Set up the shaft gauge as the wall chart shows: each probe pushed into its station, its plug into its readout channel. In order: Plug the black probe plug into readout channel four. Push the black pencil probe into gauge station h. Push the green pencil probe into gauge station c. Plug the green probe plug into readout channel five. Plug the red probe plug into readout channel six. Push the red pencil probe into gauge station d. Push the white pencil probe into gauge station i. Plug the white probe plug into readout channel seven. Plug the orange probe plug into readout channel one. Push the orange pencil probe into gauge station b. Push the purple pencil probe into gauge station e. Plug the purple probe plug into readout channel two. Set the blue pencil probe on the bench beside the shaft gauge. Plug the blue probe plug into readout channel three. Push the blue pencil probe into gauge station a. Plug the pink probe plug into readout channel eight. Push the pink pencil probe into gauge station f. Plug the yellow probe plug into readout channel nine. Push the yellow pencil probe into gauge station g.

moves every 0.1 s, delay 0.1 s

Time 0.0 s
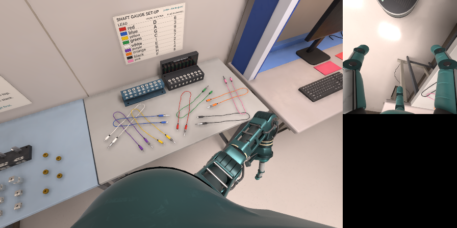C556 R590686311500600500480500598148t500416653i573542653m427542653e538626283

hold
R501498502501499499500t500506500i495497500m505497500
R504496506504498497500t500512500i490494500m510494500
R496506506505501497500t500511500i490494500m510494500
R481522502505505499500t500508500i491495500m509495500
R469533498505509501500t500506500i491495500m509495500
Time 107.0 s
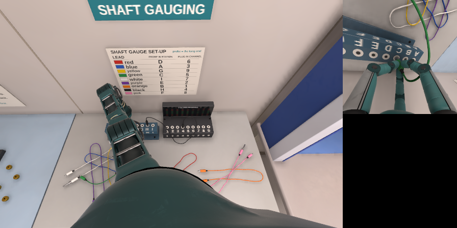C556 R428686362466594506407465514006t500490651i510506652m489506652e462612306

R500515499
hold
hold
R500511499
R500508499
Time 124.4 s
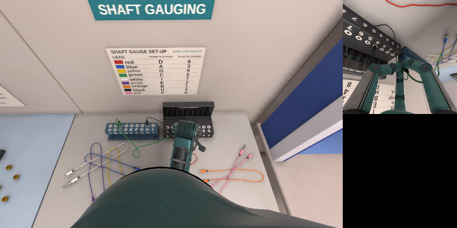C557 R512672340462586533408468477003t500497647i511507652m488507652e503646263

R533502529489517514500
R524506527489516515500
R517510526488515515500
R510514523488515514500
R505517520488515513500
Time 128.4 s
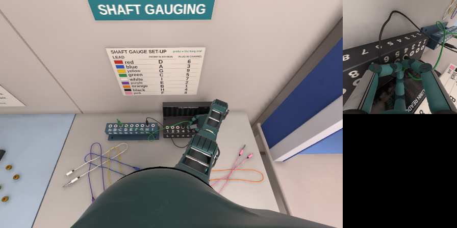C556 R525697362437573526439433542003t500497647i511507652m488507652e523624297

R500501499t500497501i488493493m512493493
R499500500500500499500t500489504i498499498m502499498
R499499500499499494500t500484505i506503500m495503500
R498498500497499490500t500486504i506504500m494503500
R497497501496500488500i506504501m494503501
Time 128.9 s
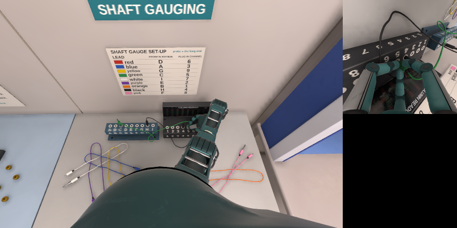C557 R525696361441577525435437542016t500484651i514508652m485508652e520626296

R497497502496500487500i503502501m497502501
R496498502497499487500i501500500
R495498502497499487500
R495497503496499487500
R495498503496499488500
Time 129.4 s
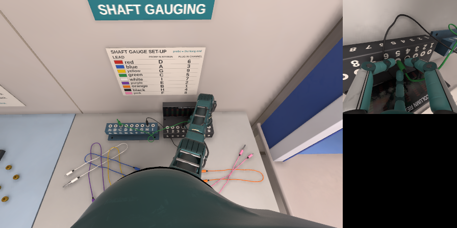C556 R524695362462590519422457545025t500479652i518511652m482511653e512628297

R497499502498500493500
hold
hold
R500500500
hold
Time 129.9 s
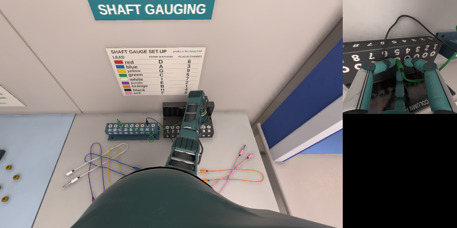C556 R523695363470594517418465546025t500479652i518510652m482511653e510628298

hold
hold
Rt500505500i496498500m504497500
hold
Rt500505500i496498500m505497500
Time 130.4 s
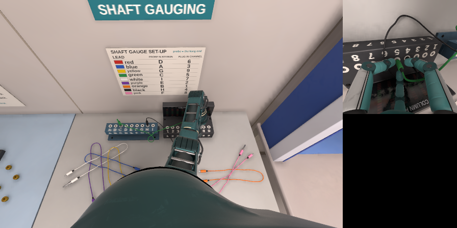C557 R523695363470594517418465546021t500482652i517510652m483510653e510627298

Rt500505500i496498500m505497500
Rt500505500i496498500m505497500
Rt500505500i496498500m505497500
Rt500502499i498499499m502499499
Rt500514493i483490490m517490489
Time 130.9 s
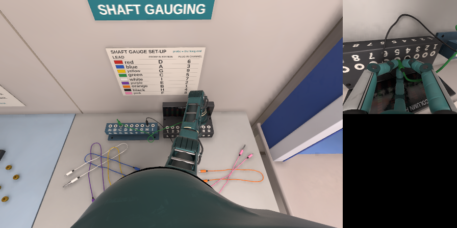C556 R523695363470594517418465546011t500487653i513507653m488507654e510627298

Rt500525485i470483478m530482476
Rt500532478i463479467m537478465
Rm537479466
hold
Rt500529480
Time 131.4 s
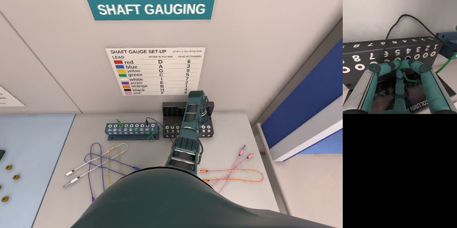C557 R523695363470594516418466546006t500490652i511506652m490506652e510627298

hold
R498499501
R498501501
R499505500
R499508500
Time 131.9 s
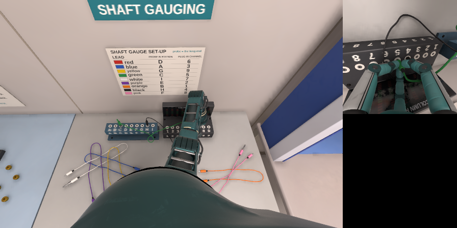C556 R523695363470594516418466546006t500490652i511506652m490506652e510627298

R498511500
R498514500
R499517500
R499515500
hold
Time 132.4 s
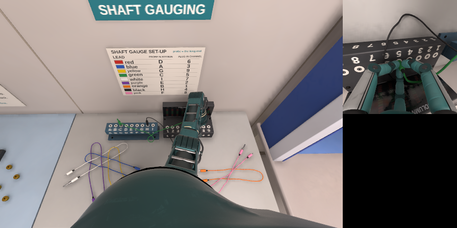C556 R524698364470594517418465545006t500491651i511507652m490506652e511627300

hold
R498510500
R498507500
R498504500
R498502500
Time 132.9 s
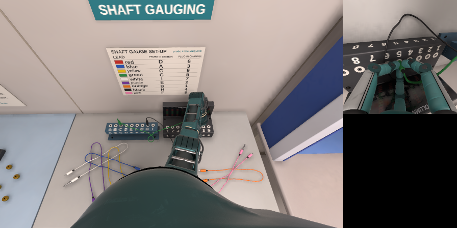C556 R524697363470594517418465546006t500491651i511507652m490506652e511627299

R498500500
R498499500
hold
R498499500
hold
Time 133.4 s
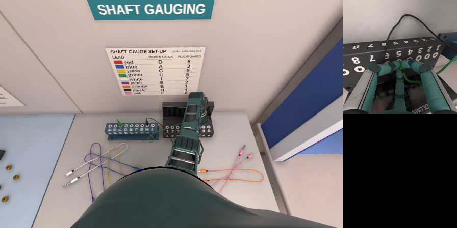C557 R523697363470594517418466546006t500491651i511506652m490506652e510627298

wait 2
R499499500t500525483i467481472m533481471
R500500500t500511492i481489486m519489486
Rt500495500i499500498m500500498
Rt500489501i506504500m492505500
Rt500489502i507504501m491505501
R501499499i507504501m492505501
R501498499t500498501i503502501
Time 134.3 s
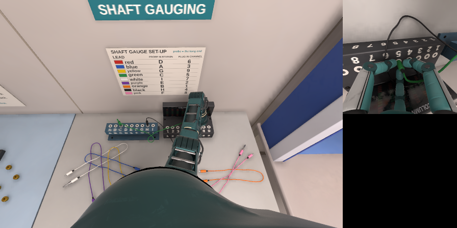C556 R524697363470594517418465546023t500479652i517510652m483510652e511627298

R501496499i501500500
R502490499t500501500i499499500
R503484498
R504481498
R504481498m501500500
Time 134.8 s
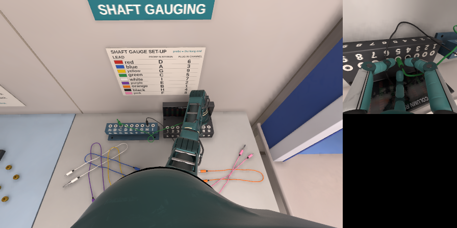C557 R525692362470594517418465546027t500479653i518511653m480512652e511628296

R503485498m501499500
R502491499m502499500
hold
R500499500
hold
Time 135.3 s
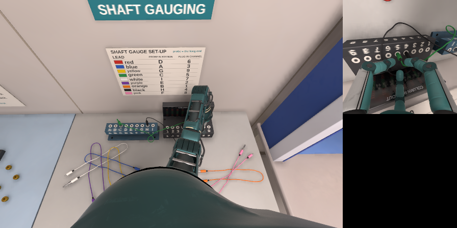C557 R526686361470594517418465546025t500479653i518510652m482511652e511628296

hold
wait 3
R499492501501501500500t500499500i501501500m499501500
R498484501503504500500
R496484502507508501500
R495487502509511503500
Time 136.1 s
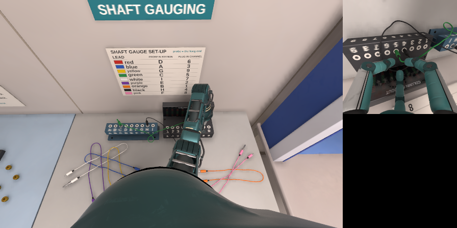C557 R525681362470593523421462549027t500478653i519511653m481511652e511630294

R495489501510513503500
R494490500511514504500
R493491499512514504500
R492491497511515505500
R490492495510515506500
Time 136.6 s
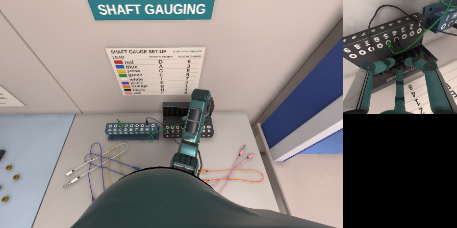C557 R522675363474583549439446558027t500478653i519511653m481511652e508637284

R489492493509515506500
R487494490508515506500
R484496488507516507500
R481500486506516508500
R479504483504516508500
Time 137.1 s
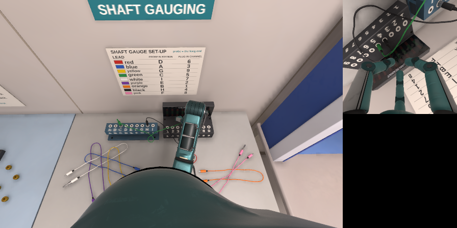C556 R514672357482572567465431564027t500478653i519511653m481511652e503644271

R477509480501516509500
R476513477499517509500
R476516476497517508500
R477518475495516508500
R478519473494516508500
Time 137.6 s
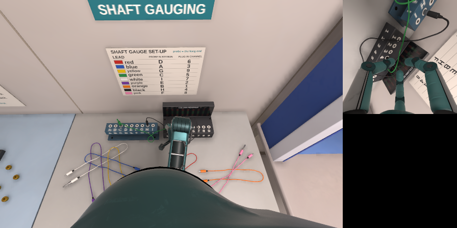C556 R502679345493572569498431572027t500478653i519511653m481511652e498647256

R480519473493516508500
R482518474493516507500
R484517475493516507500
R485515475492515507500
R486513476492515507500
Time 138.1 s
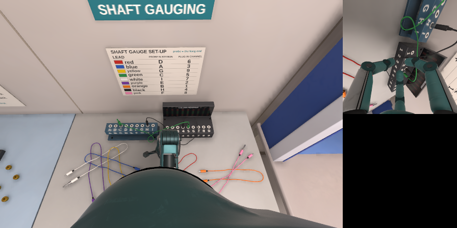C556 R492689330503580559529442576027t500478653i519511653m481511652e497648246

R487512477492516507500
R488511478492516506500
R488511478491515506500
R488510478491515507500
R488510477491516507500
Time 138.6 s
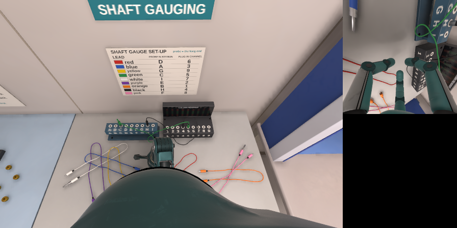C556 R486695319509589546554457572027t500478653i519511653m481511652e497648241

R487509478491515506500
R486508478491515506500
R486508477491515506500
R486508478490515507500
R486508478490515507500
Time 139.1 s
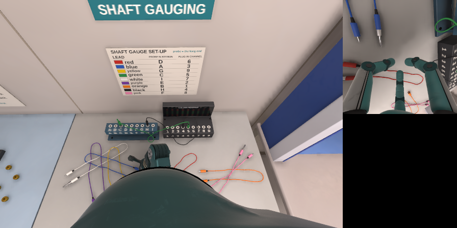C556 R478700305508597525580479556027t500478653i519511653m481511652e498648236

R485507478490515506500
R485506478490515506500
R487504481491513505500
R489503483492511504500
R491502487494509504500
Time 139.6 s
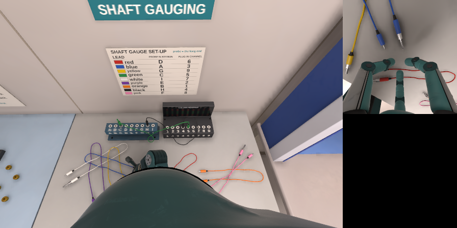C556 R470703293503600506593495536027t500478653i519511653m481511652e499648232

R493502491495507503500
R496501494497505502500
R497500497498503501500
hold
R499500500
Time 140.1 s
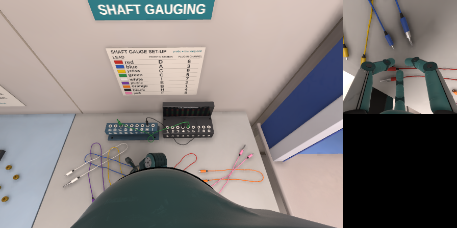C556 R468704290500600500596499528027t500478653i519511653m481511652e500647230

hold
hold
B499500500
B491500500
B478500500
B470500497
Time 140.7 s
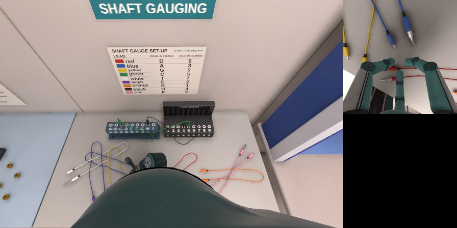C557 R468704288501600500596500528027t500478653i519511653m481511652e500647228

B474500494
R501499496 B487500494
hold
hold
hold
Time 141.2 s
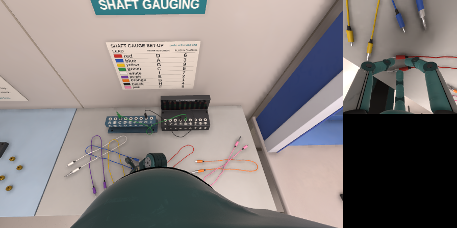C556 R468704290500600500596500528027t500478653i519511653m481511652e499647230

hold
hold
hold
hold
hold
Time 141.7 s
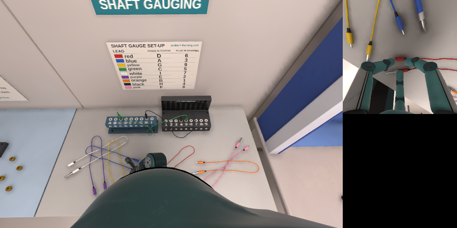C556 R468704290500600500596499528027t500478653i519511653m481511652e499647232

hold
hold
hold
hold
R500500500
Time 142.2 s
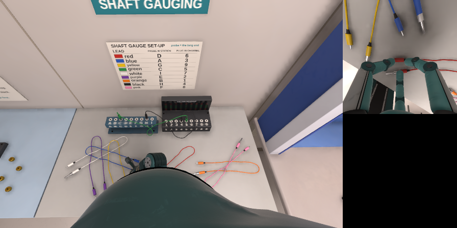C556 R468704290500600500596499528027t500478653i519511653m481511652e500647230

hold
hold
hold
R500500500
hold
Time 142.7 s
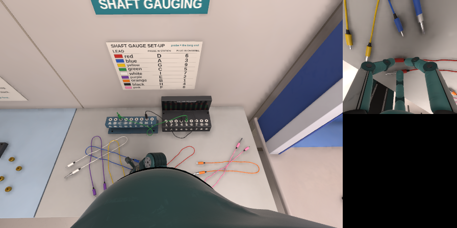C557 R468704290500600500596499528027t500478653i519511653m481511652e500647230

hold
hold
hold
hold
hold
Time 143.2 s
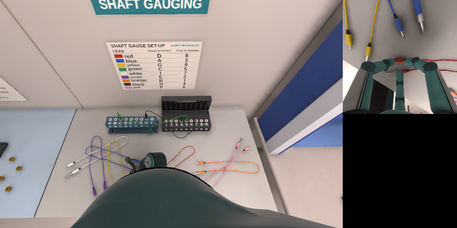C557 R468704290500600500596499528027t500478653i519511653m481511652e500647230

hold
hold
hold
R500510499499498501500
R500519498499497501500
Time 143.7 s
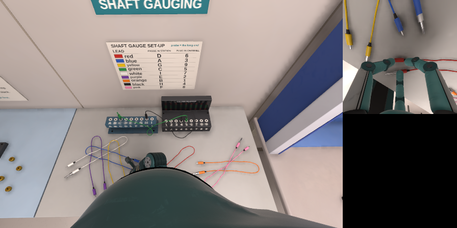C556 R468706290500600500596500529027t500478653i519511653m481511652e499647231

R500520499
R500516500
R500513500
R500510500
R500505500
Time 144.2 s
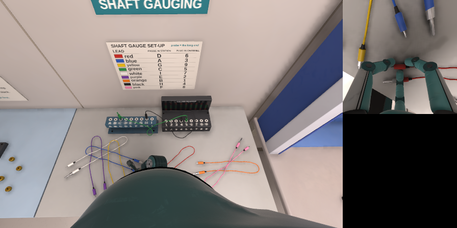C556 R468714290500600499595501531027t500478652i519511652m481511652e499648232

R500503500
Rt500499500
hold
Rt500502500i499499500m502499500
Rt500504500i497498500m504498500
hold
Rt500504500i497498500m503498500
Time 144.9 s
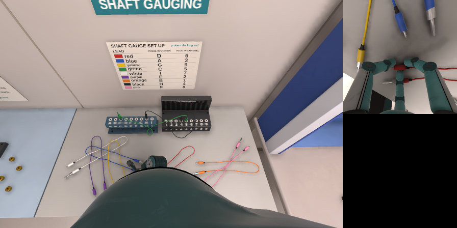C556 R468714290499600500595501531022t500481652i517510652m483510652e499648232

Rt500504500i497498500m503498500
Rt500504500m501500500
Rt500499500i497498500m499501500
Rt500504498i495497497m506496497
Rt500513493i484491490m518490490
Rt500522488i476486482m528484481
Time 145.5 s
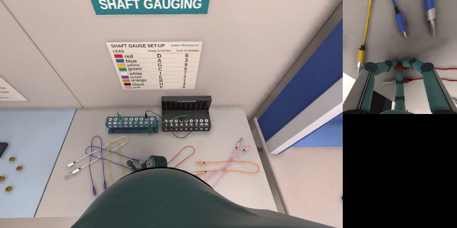C556 R468714290499600499595501531015t500484652i512507651m485509652e499648232

Rt500521488i476486482m528484480
Rt500515491i479488484
hold
hold
R500493500
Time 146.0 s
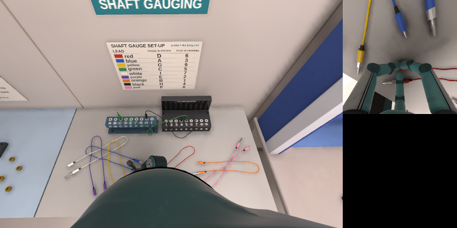C556 R468714290500600499595501531005t500493648i507504648m485509651e499648232

R500485501
R496484506500502500500
R492488512500505500500
R487493521500509500500
R483498527500511500500
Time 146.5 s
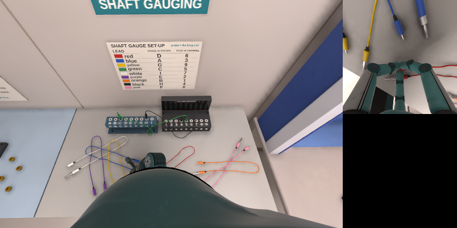C556 R465708293500600499597500526005t500493648i507504648m485509651e499648236

R481500529500512500500
R481500529500512500500
R481499529500512500500
R481499528501512501500
R482500528501512501500
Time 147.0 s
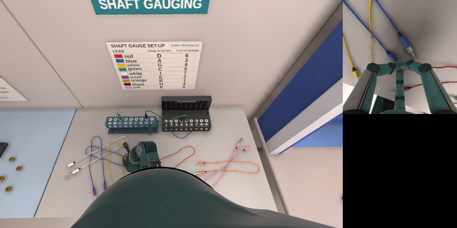C557 R455708309500600499600500503005t500493648i507504648m485509651e494648249

R482500528500512500500
R481499529500512500500
R481500529501511500500
R481500529501511500500
R482499529501512501500
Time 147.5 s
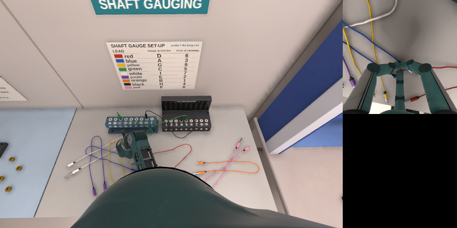C557 R445708324500600499598500481005t500493648i507504648m485509651e488646263

R482499528501512501500
R482500527500511500500
R485500523500509500500
R491500516501507500500
R501504509
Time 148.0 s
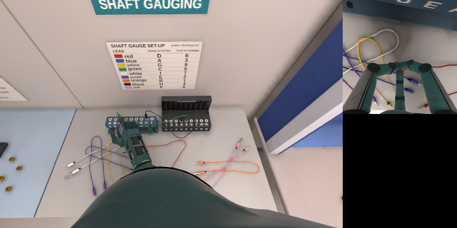C557 R436708338500600499593500462005t500493648i507504648m485509651e481641274

R510507504
R515509501
R515510501
R511509501
R506508501
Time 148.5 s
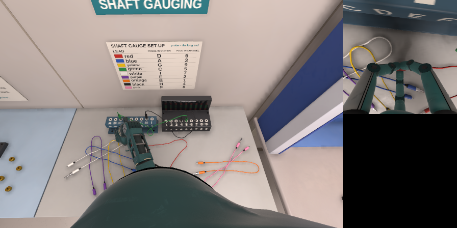C556 R441712341499600500592500460005t500493648i507504648m485509651e483642274

R503505500
R501501500
hold
hold
hold
hold
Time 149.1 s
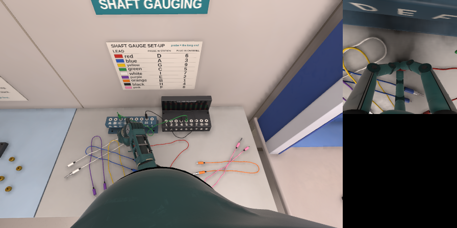C556 R442714341500600500592500461005t500493648i507504648m485509651e484642274

Rt500506496i487493491m522487487
Rt500494501i501500499m508495496
Rt500486505i511506504m498501501
Rt500485505i513507504m496502501
Rt500487504i512507504m495503501
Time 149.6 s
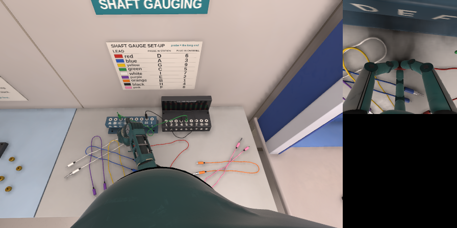C556 R442714341500600500592500461016t500484651i513507650m484509652e484642274

Rt500494502i506503502
Rt500499500i501501500m499501500
Rt500502500
Rt500502499
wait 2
R501490500500500501500t500499500
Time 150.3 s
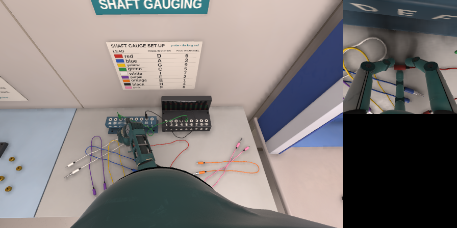C556 R442714341500600500592500461029t500478652i520511652m480512653e484642274

R501481499500499503500
R503480496500496507500
R504482494500494512500
R506483494500493514500
R507484495501492515500
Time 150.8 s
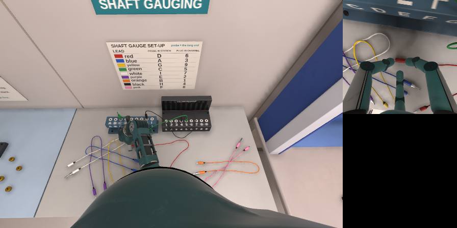C556 R443704339486599500593513466029t500477652i520511652m480512653e489644270

R508484496502491516500
R509484496502491516500
R510484498502492516500
R511484499502492515500
R511483500502492515500
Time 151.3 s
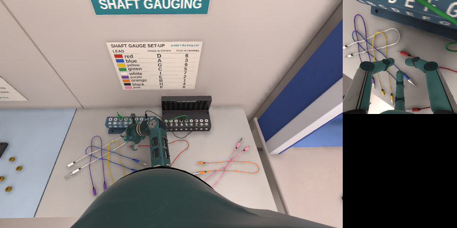C556 R447695337458591499589541482029t500477652i520511652m480512653e495644269

R510483500502491516500
R510483501503492516500
R510483502503492515500
R509484502503493514500
R508486502502494512500
